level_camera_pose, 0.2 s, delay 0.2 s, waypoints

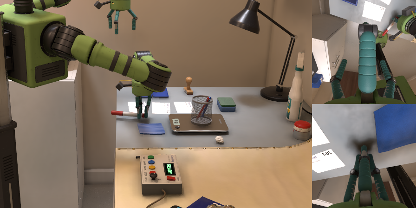R -37 797 1916, 0 100 0, 34 0 -94, 20. L -135 504 2098, 0 100 0, 75 0 -66, 102. Camera 825, 1 36 93, 100 -2 0
R491699729500600500534500406020 L466626775500600500575500434102

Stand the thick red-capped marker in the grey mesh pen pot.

R491691729500600500534500406001
